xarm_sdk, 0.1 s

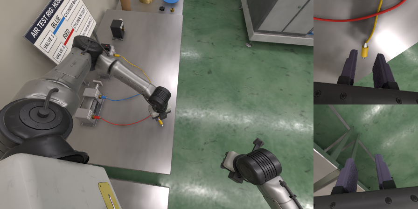R 441 -63 177, 5 2 -100, 43 -90 0, 34. L 354 282 65, -1 -5 -100, 99 -15 -1, 31. Base. Head 58 64. Camera 193 53 770, 23 37 -90, 85 -53 0
right.set_servo_cartesian([440.5, -63.3, 177.4, 179.8, -3.0, 25.4])
right.set_gripper_position(303)
left.set_servo_cartesian([353.9, 282.5, 65.4, -179.7, 2.8, 81.3])
left.set_gripper_position(276)
base.move(0.0, 0.0, 0.0)
head.move(58.0, 63.9)

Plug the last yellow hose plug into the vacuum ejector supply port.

right.set_servo_cartesian([440.5, -63.4, 177.4, 179.8, -3.0, 25.4])
left.set_servo_cartesian([352.2, 282.1, 29.8, -179.8, 2.9, 86.0])
base.move(-0.1, -0.1, 0.0)
